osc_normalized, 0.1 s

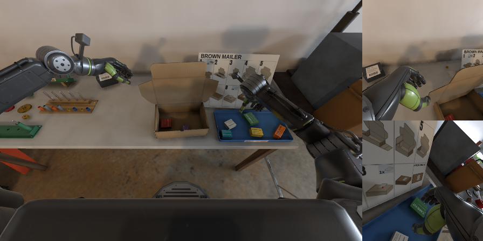R 512 -344 810, 0 1 -100, 43 -90 -1, 64, tips 15 7 124, 21 86 126, 4 86 125, -13 87 122, -28 89 109. L 548 228 969, 5 -64 -77, -100 -8 0, 33, tips 15 -23 124, 21 -70 126, 4 -70 125, -12 -70 122, -28 -72 109. Base. Head 0 55. Camera 94 1 1299, 57 0 -82, 0 -100 0

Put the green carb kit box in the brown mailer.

[0.003, -0.096, -0.051, 0.006, 0.006, -0.075, -0.35, 0.000, 0.000, 0.000, 0.000, 0.000, 0.000, 0.000, 0.000, 0.000, 0.000, 0.000, 0.000, 0.000, 0.000, 0.000, 0.000, 0.000, 0.000, 0.000, 0.000, 0.000, 0.32, 0.000, 0.000, 0.000, 0.000, 0.000, 0.000, 0.000, 0.000, 0.000, 0.000, 0.000, 0.000, 0.000, 0.000, 0.000, 0.000, 0.000, 0.000, 0.000, 0.000]
